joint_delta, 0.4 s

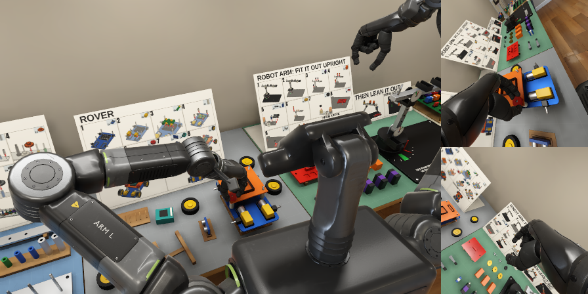R joints 140 56 -75 76 103 -105 4, 461 -350 409, 0 0 -100, 91 42 0, 17, tips 15 24 124, 15 69 126, 6 44 74, -10 40 66, -21 40 59. L joints 134 42 -114 129 98 -40 20, 381 42 103, 0 0 -100, -41 91 0, 17, tips 14 -29 125, 24 -61 125, 7 -62 125, -10 -43 56, -22 -42 51. Torso joints 180. Base. Camera -156 249 758, 73 -23 -64, -30 -95 0

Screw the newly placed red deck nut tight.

R500500500500500500500501t500500501i500499500m500500500r500500500l500500501 L448509543461605471294485t502487497i499505499m500504498r500501500l501501501 B500500500
